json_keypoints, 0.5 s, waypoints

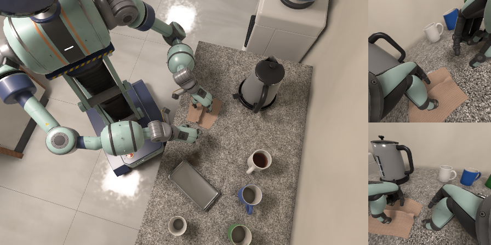R 500 282 67, -31 39 -86, 79 61 0, 20, tips 15 22 124, 15 71 125, 6 44 74, -10 40 66. L 426 372 27, 2 -5 -100, -79 -61 1, 30, tips 15 -16 125, 15 -78 125, 6 -44 74, -10 -40 66. Camera 775 108 1089, -29 14 -95, 49 87 -2
{"right": {"points": [538.1, 234.4, 170.2, 484.6, 269.4, 66.6, 516.4, 294.2, 66.4], "thumb": [15.2, 22.0, 124.4], "index": [15.5, 71.2, 125.3], "middle": [6.3, 43.5, 74.2], "ring": [-10.0, 40.3, 66.1]}, "left": {"points": [422.8, 378.5, 146.7, 406.0, 357.2, 27.2, 445.4, 387.5, 26.6], "thumb": [15.0, -15.9, 124.6], "index": [15.2, -77.7, 125.1], "middle": [6.3, -43.6, 74.0], "ring": [-9.8, -40.3, 66.2]}}

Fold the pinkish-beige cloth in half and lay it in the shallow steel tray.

{"right": {"points": [499.8, 287.7, 146.0, 446.9, 325.7, 43.2, 479.4, 349.5, 43.2], "thumb": [15.3, 22.2, 124.4], "index": [15.4, 71.4, 125.3], "middle": [6.0, 43.5, 74.7], "ring": [-9.8, 40.3, 66.7]}, "left": {"points": [383.3, 426.0, 143.9, 366.3, 404.7, 24.4, 405.9, 435.1, 23.8], "thumb": [15.0, -16.2, 124.7], "index": [14.8, -77.9, 125.0], "middle": [6.3, -43.6, 73.8], "ring": [-9.8, -40.4, 65.7]}}
